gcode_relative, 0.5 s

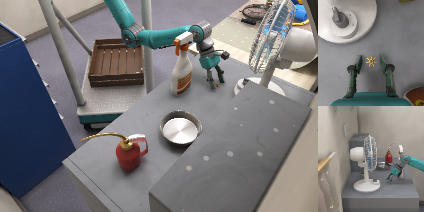R 808 551 838, 45 35 -82, 61 -79 0, 48. Camera 1571 243 1541, -68 4 -73, 7 100 -1

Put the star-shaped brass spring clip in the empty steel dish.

G91 G1 X0.2 Y-0.7 Z-0.7 A0.0 B0.0 C0.0 S11.6
